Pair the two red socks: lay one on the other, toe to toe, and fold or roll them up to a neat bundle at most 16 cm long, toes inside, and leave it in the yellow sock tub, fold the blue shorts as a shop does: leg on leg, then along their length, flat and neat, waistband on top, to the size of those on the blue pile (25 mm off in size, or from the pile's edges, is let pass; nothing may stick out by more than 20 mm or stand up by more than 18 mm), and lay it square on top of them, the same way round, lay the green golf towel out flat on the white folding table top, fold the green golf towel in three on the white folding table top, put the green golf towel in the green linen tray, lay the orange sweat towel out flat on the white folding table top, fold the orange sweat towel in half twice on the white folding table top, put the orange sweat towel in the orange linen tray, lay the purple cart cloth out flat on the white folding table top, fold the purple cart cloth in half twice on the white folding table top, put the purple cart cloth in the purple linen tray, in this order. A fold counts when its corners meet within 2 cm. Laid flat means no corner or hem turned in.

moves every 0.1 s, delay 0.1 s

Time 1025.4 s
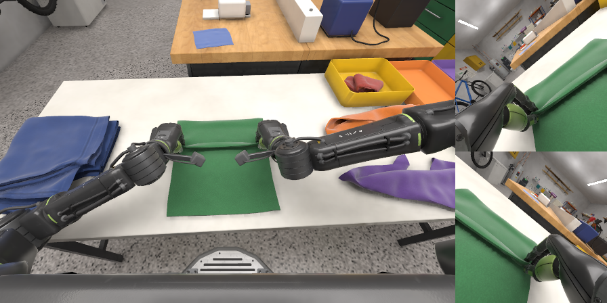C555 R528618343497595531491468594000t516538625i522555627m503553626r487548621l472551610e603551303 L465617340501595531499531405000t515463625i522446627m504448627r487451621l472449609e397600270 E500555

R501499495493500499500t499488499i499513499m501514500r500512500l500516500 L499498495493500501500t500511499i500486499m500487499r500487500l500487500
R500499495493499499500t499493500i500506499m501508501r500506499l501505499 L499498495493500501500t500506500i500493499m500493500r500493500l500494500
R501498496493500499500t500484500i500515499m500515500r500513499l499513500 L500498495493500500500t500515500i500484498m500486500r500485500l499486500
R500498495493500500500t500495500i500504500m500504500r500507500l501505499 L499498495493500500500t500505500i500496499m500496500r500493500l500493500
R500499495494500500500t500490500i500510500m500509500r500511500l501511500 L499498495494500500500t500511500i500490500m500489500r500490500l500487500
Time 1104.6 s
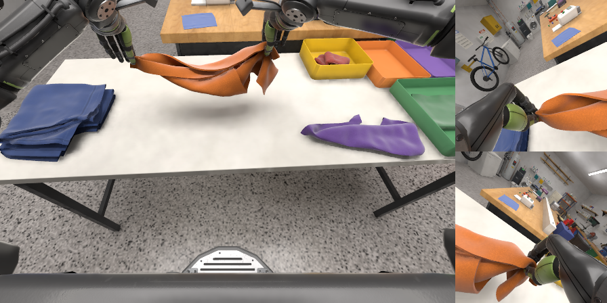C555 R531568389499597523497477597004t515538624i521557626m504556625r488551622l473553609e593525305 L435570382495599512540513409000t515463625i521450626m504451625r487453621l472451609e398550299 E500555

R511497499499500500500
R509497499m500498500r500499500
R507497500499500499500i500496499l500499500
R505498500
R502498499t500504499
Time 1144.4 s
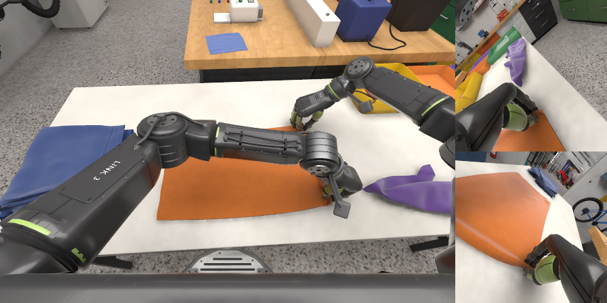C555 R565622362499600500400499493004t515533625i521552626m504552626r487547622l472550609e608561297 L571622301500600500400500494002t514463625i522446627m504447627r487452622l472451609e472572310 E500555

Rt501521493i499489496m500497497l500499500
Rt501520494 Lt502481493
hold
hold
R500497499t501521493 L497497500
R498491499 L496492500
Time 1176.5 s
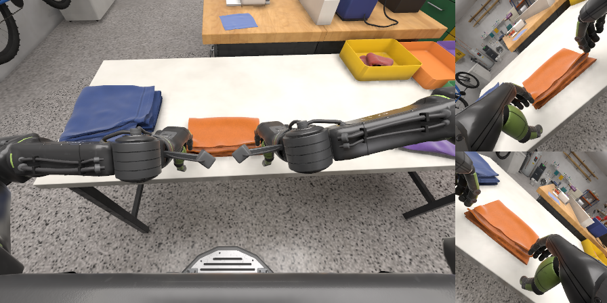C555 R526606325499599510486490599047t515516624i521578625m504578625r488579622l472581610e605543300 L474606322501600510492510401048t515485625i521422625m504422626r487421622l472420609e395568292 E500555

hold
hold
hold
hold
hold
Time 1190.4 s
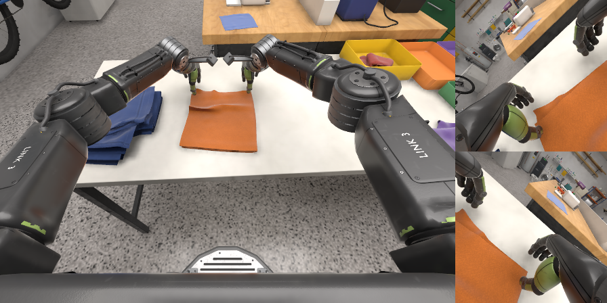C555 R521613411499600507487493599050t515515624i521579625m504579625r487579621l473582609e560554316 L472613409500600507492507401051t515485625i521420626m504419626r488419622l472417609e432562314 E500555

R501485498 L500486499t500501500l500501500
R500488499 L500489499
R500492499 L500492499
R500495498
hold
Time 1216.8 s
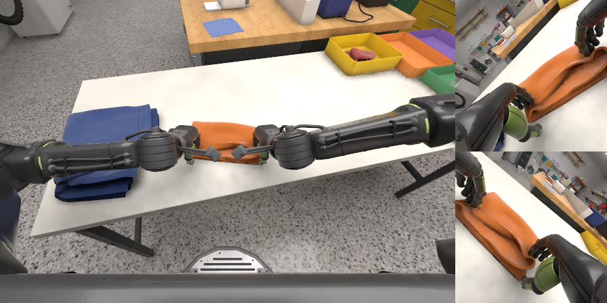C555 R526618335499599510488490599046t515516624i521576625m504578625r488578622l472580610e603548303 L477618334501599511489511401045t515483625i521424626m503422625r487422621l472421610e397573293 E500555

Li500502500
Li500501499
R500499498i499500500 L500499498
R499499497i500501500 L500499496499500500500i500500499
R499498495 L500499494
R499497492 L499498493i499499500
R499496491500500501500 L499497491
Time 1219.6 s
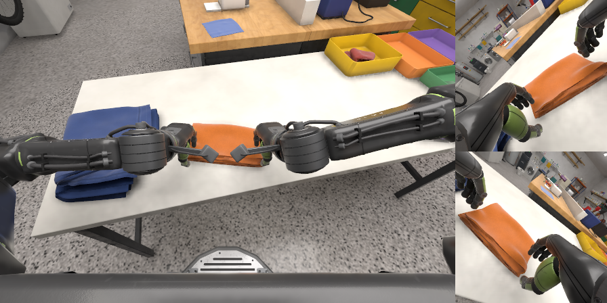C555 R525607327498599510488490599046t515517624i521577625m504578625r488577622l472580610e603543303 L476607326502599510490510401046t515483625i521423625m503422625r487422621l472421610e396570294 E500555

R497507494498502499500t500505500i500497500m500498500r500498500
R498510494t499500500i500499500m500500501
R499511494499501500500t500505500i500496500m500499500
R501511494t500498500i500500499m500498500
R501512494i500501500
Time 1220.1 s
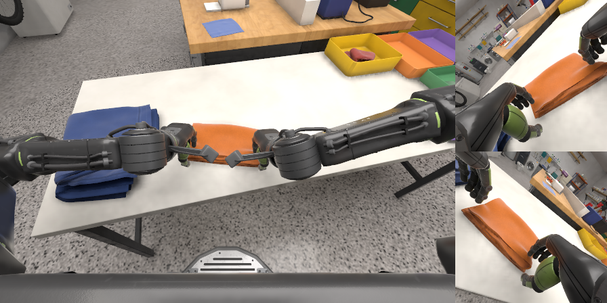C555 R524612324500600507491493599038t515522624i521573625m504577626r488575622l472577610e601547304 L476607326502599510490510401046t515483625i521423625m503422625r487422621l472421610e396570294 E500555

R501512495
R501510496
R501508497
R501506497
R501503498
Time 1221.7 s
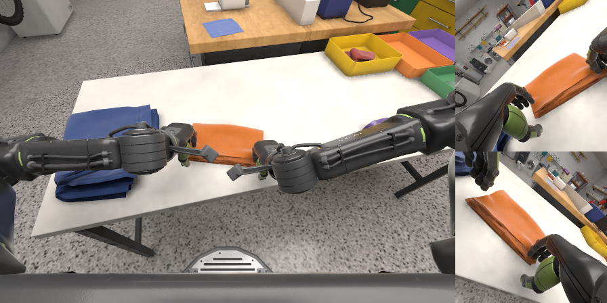C555 R525618322500600507491493599040t515519624i521574625m504575625r488575622l472577610e601551304 L476607326502599510490510401046t515483625i521423625m503422625r487422621l472421610e396570294 E500555

R502488501500497500500
R502485501500497500500t500499500i500502500m500501500r500501500
R502483501500497500500
R503482501500496500500l500501500
R503483500500496500500t500499500m500501500r500501500
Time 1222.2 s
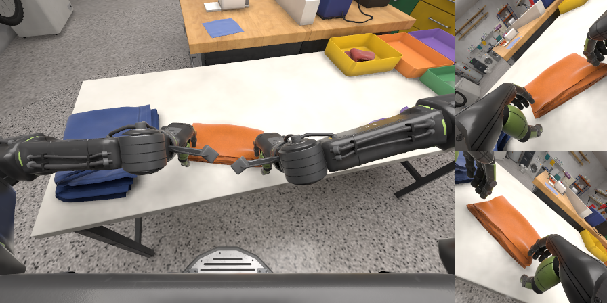C555 R526612323499600507486493599042t515518624i521576625m504576625r488576622l473578610e604547302 L476607326502599510490510401046t515483625i521423625m503422625r487422621l472421610e396570294 E500555

R502486500500497500500
R501490500500498500500
R501493500
hold
hold
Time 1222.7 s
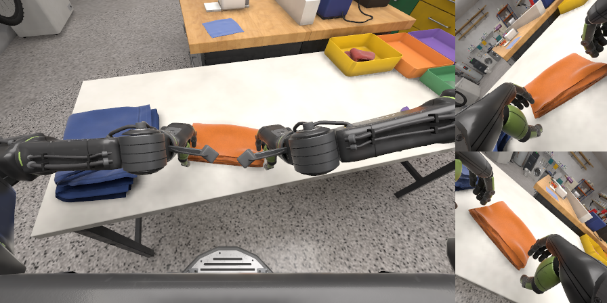C555 R527606323499600507482493598043t515518624i521576625m504576625r488577622l473579610e607543299 L476607326502599510490510401046t515483625i521423625m503422625r487422621l472421610e396570294 E500555

R500499499
hold
R500498500500499500500
R501496501500497500500 L498496499
R502493503501494500500 L496492500501500500500
R502489506501491501500 L494488500501499500500
R503487508500489501500m500499500l500499500 L492485500501499500500
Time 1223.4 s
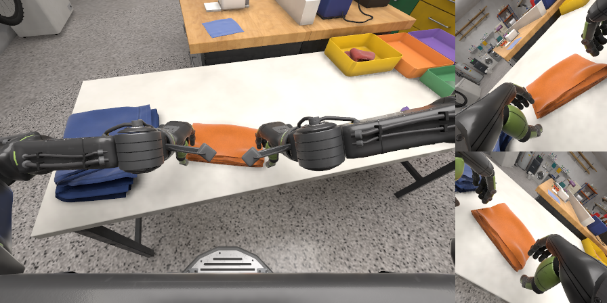C555 R528604325498600507473492596043t515518624i521576625m504576625r488577622l473579610e611541296 L474604326502599511490511401046t515483625i521423625m503422625r487422621l472421610e395568293 E500555

R504487508500487500500 L490483501502499500500
R503487508501485500500r500499500 L489483501502499500500
R503488509501485500500 L489484502502499500500
R502490509501485501500 L488485502502498501500
R502493509500485501500 L488486502502498500500
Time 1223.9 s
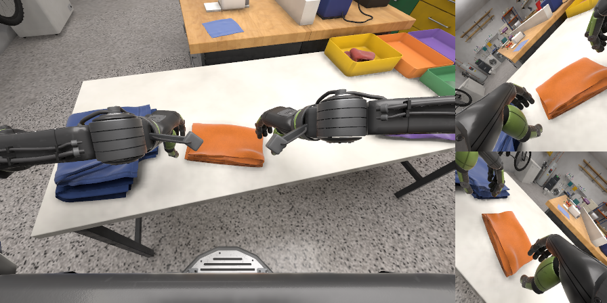C555 R529598330496600507451492587043t515518624i521576625m504575625r488576622l473578610e617538290 L469596328501599514492514401046t515483625i521423625m503422625r487422621l472421610e391565291 E500555

R501496508500485500500 L487487502502499500500
R500498507501485500500 L487488502502499500500
R500499507501486501500 L487489502502499500500
R501499508500486501500 L486489502502499500500
R501499508500485500500 L486489502502499500500
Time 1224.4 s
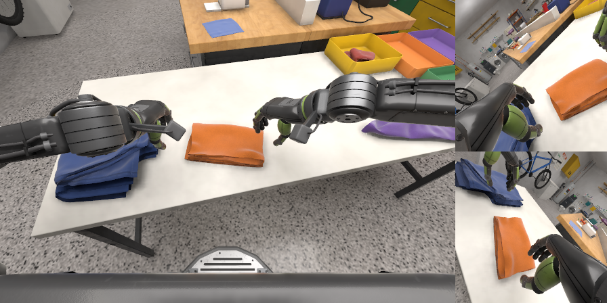C555 R529597334493600506429491570043t515518624i521576625m504575625r488576622l473578610e620537286 L462590329501598518494518402046t515483625i521423625m503422625r487422621l472421610e386561286 E500555

R500499507501485500500 L486489502502499500500
R500499507501485500500 L485490503502499500500
R500500507500485500500 L484491503502498500500
R500500507500485501500 L484491503
R500499507501485501500 L484491503502499500500
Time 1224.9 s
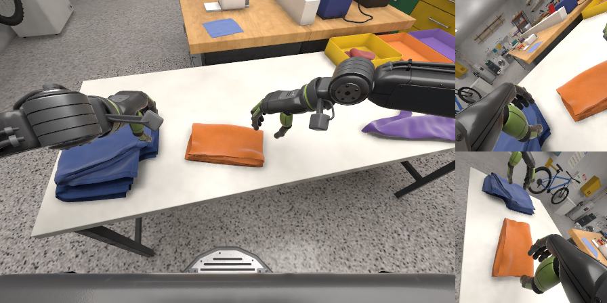C555 R529597339492600504412491547043t515518624i521576625m504575625r488576622l473578610e619537287 L454585331500598521497521402046t515483625i521423625m503422625r487422621l472421610e380557278 E500555

R500498506501485500500 L484492503502499500500
R500499506500485500500 L484493503502499500500
R500499506500485500500 L483494503502498500500
R499499505500487500500 L485495503
R499499504500489500500 L488496502501499500500
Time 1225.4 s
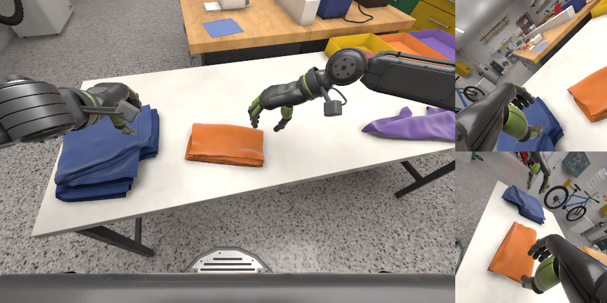C555 R529597343490599502403490521043t515518624i521576625m504575625r488576622l473578610e616542291 L445581334500597524499524403046t515483625i521423625m503422625r487422621l472421610e375554269 E500555

R500499502501492500500 L491497501
R501499501501495500500 L493498501501500500500
L497498500501500500500
hold
R500500499
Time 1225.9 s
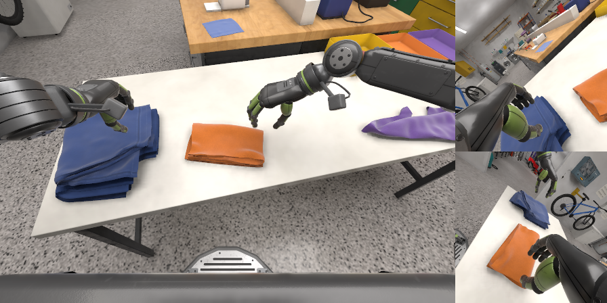C555 R529597344490599502401490510043t515518624i521576625m504575625r488576622l473578610e614544294 L441581335500597526500526403046t515483625i521423625m503422625r487422621l472421610e373553264 E500555

hold
hold
hold
L507501499499500500500m501501500r500501500e504507510
L515504500497501500500t500498500l501500500e508509520
L522508500494502500500t500499500m500502500
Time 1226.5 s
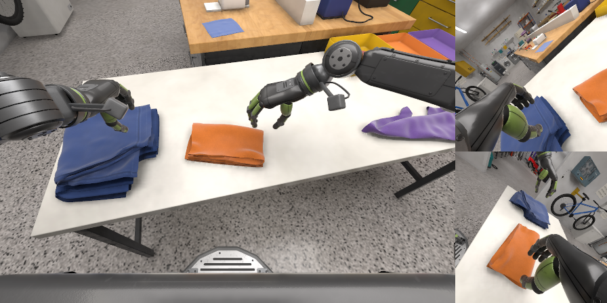C555 R529596344490599502401490510043t515518624i521576625m504575625r488576622l473578610e614544294 L442580335500597525500525403046t515483625i521423625m504422625r487422621l472421610e374554266 E500555

L526509501493502500500m500501500r500502500l500501500
L528513501493502500500t500499500i500501501m500501500
L529515500493502500500i500500501l500502500
L527517499494502500500t500494499i500502500m500502500
L526519499494502500500t500499500r500501500
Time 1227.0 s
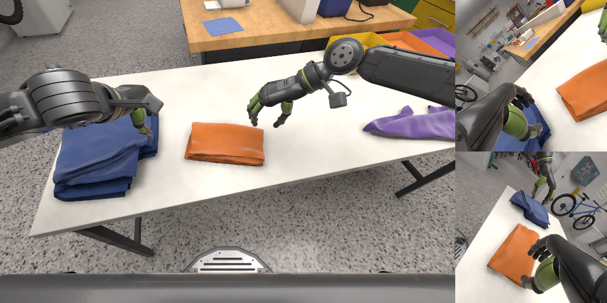C555 R529595344490599502401490510043t515518624i521576625m504575625r488576622l473578610e614544294 L456586335501599513496513401043t515482625i521424626m504424625r487424621l472422610e382558282 E500555

L523520499495502501500m500501500
L521520499497501500500t500502500
L519521499498501500500
L517523499498501500500e513510510
L515525499
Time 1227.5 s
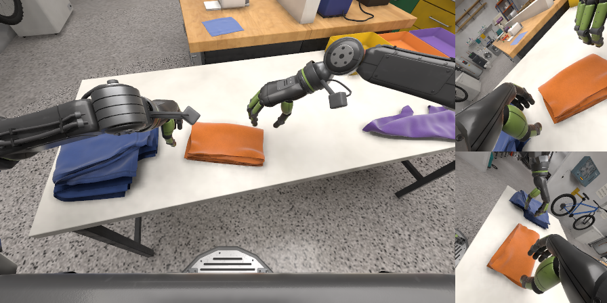C555 R529595344490599502401490510043t515518624i521576625m504575625r488576622l473578610e614544294 L468598335500600505493505400040t515481624i521425625m504425625r487425621l473423610e392565292 E500555

L513525499
L510524499
L507522499
L504516498
L502510498
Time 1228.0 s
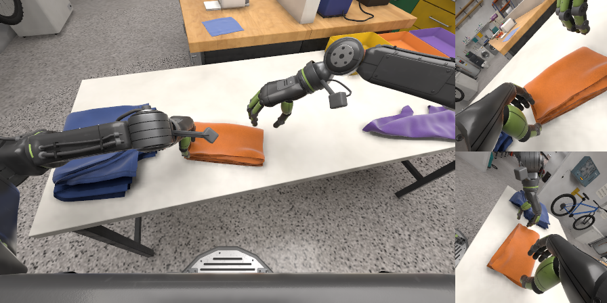C555 R529595344490599502401490510043t515518624i521576625m504575625r488576622l473578610e613544294 L475612335500600503493503400041t515481624i521425625m504425625r487425621l473423610e397572294 E500555

L501505499
hold
hold
L500500499
L500502498
L499504497
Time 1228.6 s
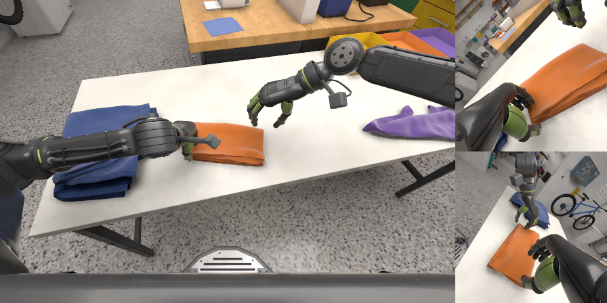C555 R529595344490599502401490510043t515518624i521576625m504575625r488576622l473578610e614544294 L475615334500600504493504400041t515481624i521425625m504425625r487425621l473423610e398574293 E500555

L499505497
L499504497
L499503497
L499502496
L498502495
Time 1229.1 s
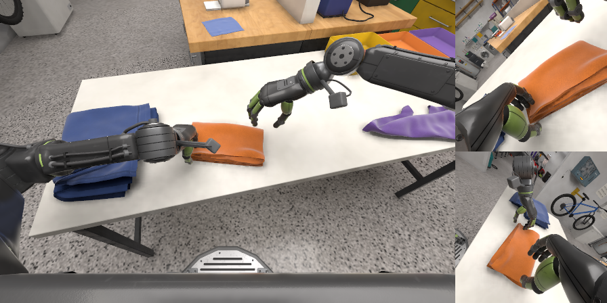C555 R529595344490599502401490510043t515518624i521576625m504575625r488576622l473578610e614544294 L475617333501600504493504400041t515481624i521425625m504425625r487425621l473423610e397575292 E500555

L497501494
L497501493
L496501494i499502500
L496500495
L497500496
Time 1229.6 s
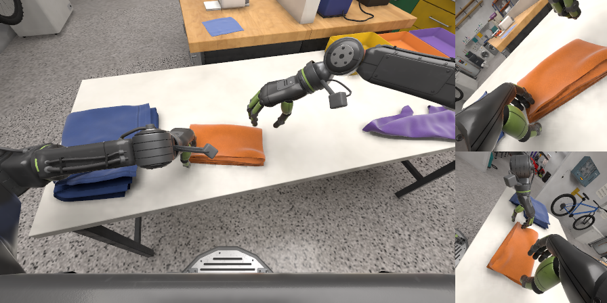C555 R529595344490599502401490510043t515518624i521576625m504575625r488576622l473578610e613544294 L474618331501600504493504400041t515481624i521424625m504425625r487425621l473423610e396576291 E500555

L498500497
Li500502500
L499500498
hold
hold
L500493499i500503500m500501500
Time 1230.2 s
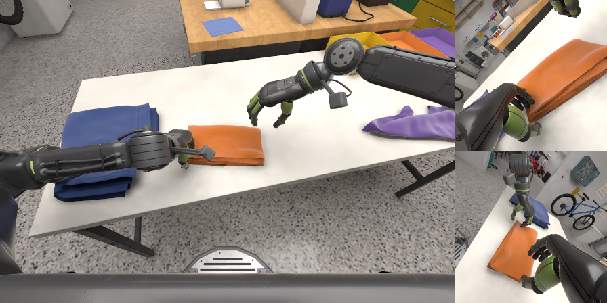C555 R529595344490599502401490510043t515518624i521576625m504575625r488576622l473578610e613544294 L473618330501600504493504400041t515481624i521425626m504425625r487425621l473423610e395575290 E500555

L500486499e501491506
L500479499501499500500e501488507
L499473499i500499500
L498471499501500500500m500499500
L496473499502500501500i500498500r500499500
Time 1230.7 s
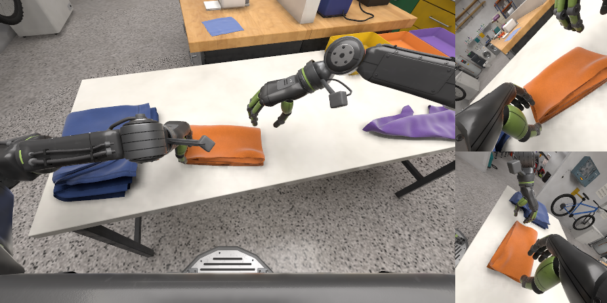C555 R529595344490599502401490510043t515518624i521576625m504575625r488576622l473578610e614544294 L473608330501600505494505400039t515481624i521427626m504426625r487425621l473423610e395571292 E500555

L490473500503499500500
L484474501504499500500t500501500i500498500m500498500l500499500
L478476501505498500500r500499500
L474478501506498500500t500502500i500498500m500498500r500498500l500498500
L474482501506498500500
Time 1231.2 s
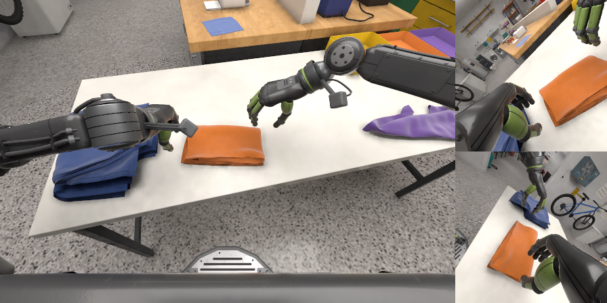C555 R529595344490599502401490510043t515518624i521576625m504575625r488576622l473578610e614544294 L465595330500599512496512401042t515482624i521424626m504424625r487424621l473422610e390564289 E500555

L476486501506498500500t500502500i500499500m500499500
L481490501505499500500i500499500
L487494501503499500500
L494497500
hold
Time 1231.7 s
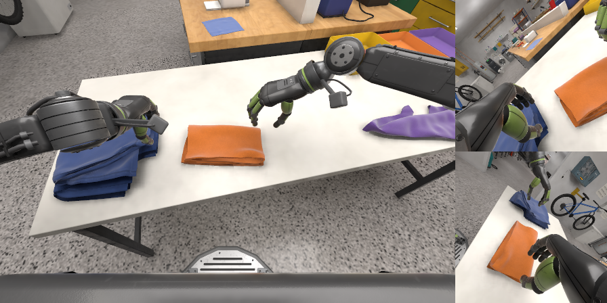C555 R529595344490599502401490510043t515518624i521576625m504575625r488576622l473578610e614544294 L454589332500598520499520402046t515483624i521423626m504423625r487422621l473421610e381560279 E500555

L500499499
hold
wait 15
R500503499500499500500
R500509499
R499514499500499501500
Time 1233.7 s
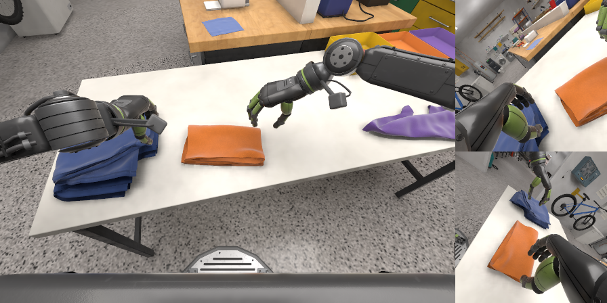C555 R529596344490599501401490510043t515518624i521576625m504575625r488576622l473578610e614544294 L454589332500598520499520402046t515483624i521423626m504423625r487422621l473421610e380560278 E500555

R498518499500498501500
R498521498
R498522498500498500500
R499523499500498501500
R499522499500498501500e496510503
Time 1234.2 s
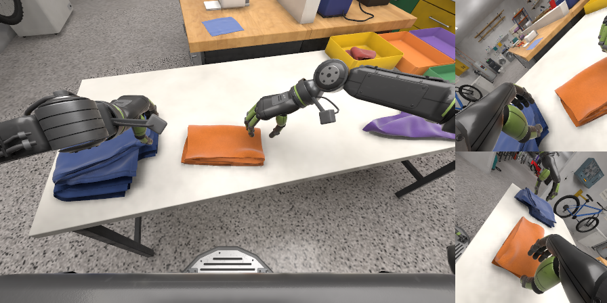C555 R528608344489599501401489506043t515518624i521576625m504575625r488576622l473578610e612550295 L454589332500598520499520402046t515483624i521423626m504423625r487422621l473421610e380560278 E500555

R499520498500498500500
R498517499
R499512499500499501500
R500506499
R500503499
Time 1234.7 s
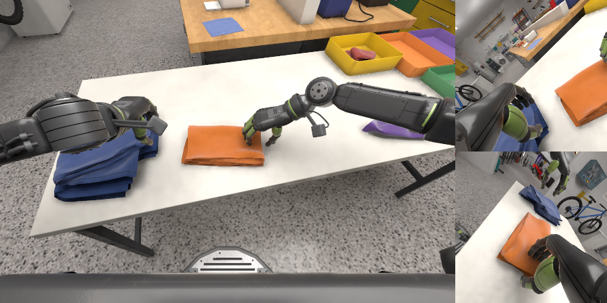C555 R527618343487599500401487504043t515518624i521576625m504575625r488576622l473578610e611556296 L454590332500598520499520402046t515483624i521423626m504423625r487422621l473421610e380560278 E500555

hold
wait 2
R500500499m500501500
R500501499
hold
R500501499
